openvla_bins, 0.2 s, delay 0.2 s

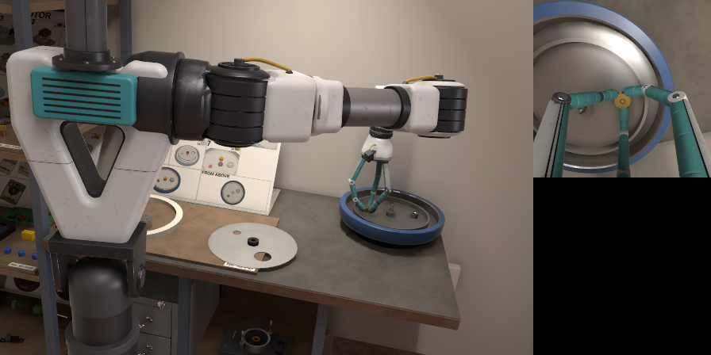R 274 80 1379, -8 92 38, -53 -36 77, 18, tips 0 -14 198, 13 2 198, -15 13 199. Base. Camera 633, 8 -92 -38

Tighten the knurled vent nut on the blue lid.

128 128 128 126 149 137 5 128 128 128 128 128 128 128 128 128 128 128 128
